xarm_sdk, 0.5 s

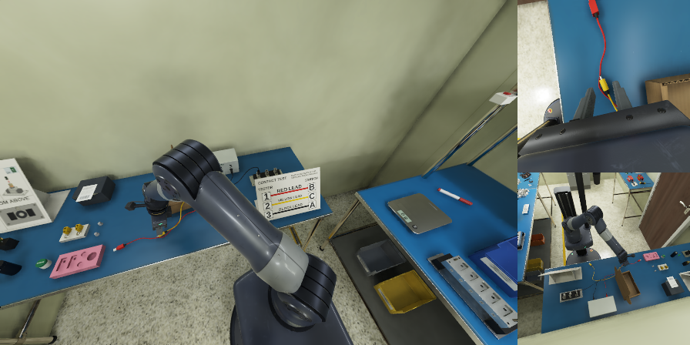R 442 429 56, -6 34 -94, 98 19 0, 35. Base. Camera 17 131 737, 65 -21 -74, -30 -95 0
arm.set_servo_cartesian([442.3, 429.4, 55.7, -179.9, -20.0, 100.7])
arm.set_gripper_position(269)
base.move(0.0, 0.0, 0.0)

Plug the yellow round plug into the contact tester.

arm.set_servo_cartesian([442.6, 428.1, 57.1, -179.8, -19.9, 100.7])
arm.set_gripper_position(246)
base.move(-0.1, 0.1, 0.0)
